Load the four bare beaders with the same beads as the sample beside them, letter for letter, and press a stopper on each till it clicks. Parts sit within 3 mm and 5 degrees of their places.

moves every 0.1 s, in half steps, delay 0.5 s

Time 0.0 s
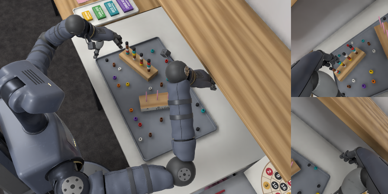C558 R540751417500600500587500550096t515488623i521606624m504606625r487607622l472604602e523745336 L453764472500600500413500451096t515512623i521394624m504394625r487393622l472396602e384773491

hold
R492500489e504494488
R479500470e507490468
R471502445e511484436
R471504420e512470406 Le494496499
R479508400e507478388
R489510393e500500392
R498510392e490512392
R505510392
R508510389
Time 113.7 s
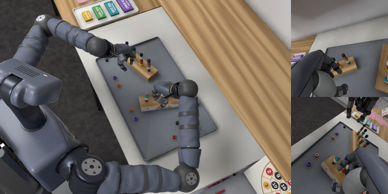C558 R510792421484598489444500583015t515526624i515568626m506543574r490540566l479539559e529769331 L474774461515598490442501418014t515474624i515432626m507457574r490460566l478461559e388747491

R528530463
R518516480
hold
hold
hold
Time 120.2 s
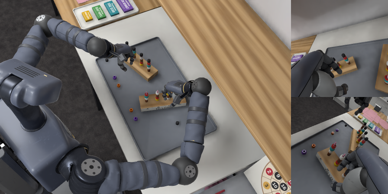C558 R523797426485598489433498574014t515526625i515568625m507544574r490540566l479539559e528768343 L474774461515598490442501418014t515474624i515432626m507457574r490460566l478461559e388747491

R566520466499492498500
R546510475
R522504487
R507500495
hold
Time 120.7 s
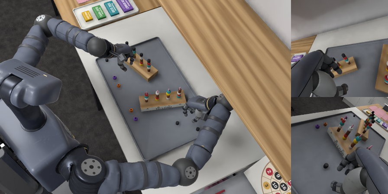C558 R546808414487598486426499567014t515526625i515568625m507544574r490540566l479539559e528767343 L474774461515598490442501418014t515474624i515432626m507457574r490460566l478461559e388747491

hold
R499516498
R497532495
R497540495
R499536498t500505500i500496500
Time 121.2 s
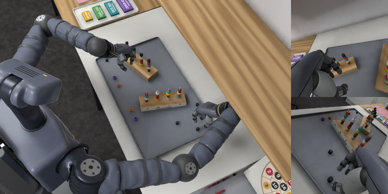C558 R552809410487598486424500565014t515526625i515568625m507544574r490540566l479539559e528765345 L474774461515598490442501418014t515474624i515432626m507457574r490460566l478461559e388747491

R500526500t500506500
R500514500i500495500
R498506501t500505500i501495500
Rt500505500i501495500
Rt500505500i501495500
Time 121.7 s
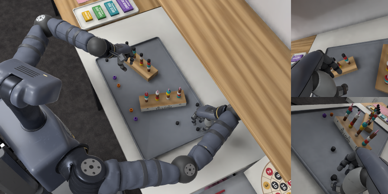C558 R552816410487598486424500565013t515527625i515567625m507544574r490540566l479539559e527768345 L474774461515598490442501418014t515474624i515432626m507457574r490460566l478461559e388747491

Ri500497500
R500498500t500505498i500496498
R500486500t501509497i501492497m500500497r500500498l500500498e507488495
R497472502t501510496i502490496r500500497l501500497
R476458512500502500500t501506498i501494498m500500497
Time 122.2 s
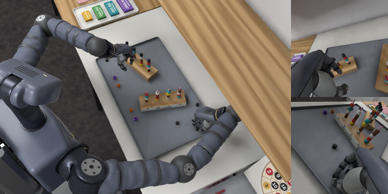C558 R552818410487598486424500566004t515534625i516561626m507544574r490540566l479539559e527769346 L474774461515598490442501418014t515474624i515432626m507457574r490460566l478461559e388747491

R452448526500506500500t500504499i500495499m500500497r500500497l501500497
R433446537500508500500t500505499i500496499m500500497r500500497
R425444543501510502500m500500497
R420448546502512503500m500500497r499501498l500501499
R418450547502514503500
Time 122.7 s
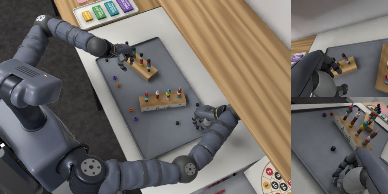C558 R550813411487598486425500566002t515535624i516560625m507544571r491540563l479539557e528767344 L474774461515598490442501418014t515474624i515432626m507457574r490460566l478461559e388747491

R417452548501514502500t501506498i501494498l500501499e499496508
R417454548501514502500t501508498i501493498m500500498r500501498l500501499e499494516
R415458550503512500500t501506498i501494498l500501498e498494521
R412462549504512502500t501505499i501496499
R414468548501512502500r500501500l501500500
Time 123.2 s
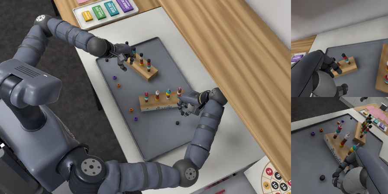C558 R532800421486598488431499572003t515534625i516560625m507544567r490540560l479540554e528768341 L474774461515598490442501418014t515474624i515432626m507457574r490460566l478461559e388747491

R418474547501510502500i501495498m500500501l500499501
R434482539501506502500i500495499
R453492528501504502500
R475498513
hold
